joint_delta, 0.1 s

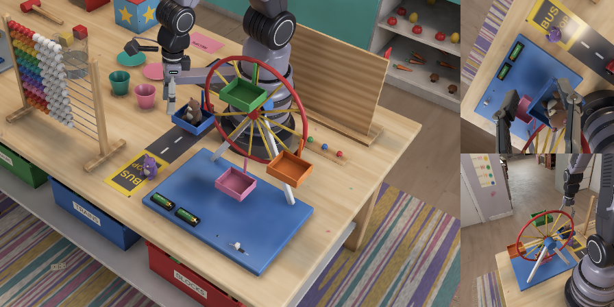R joints 57 13 137 1 24 -152, 167 -250 259, 7 -9 -99, -100 -8 -6, 47. Camera 1133 -307 1008, -72 15 -68, 15 99 6

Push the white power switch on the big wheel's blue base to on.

R445567494491393497460
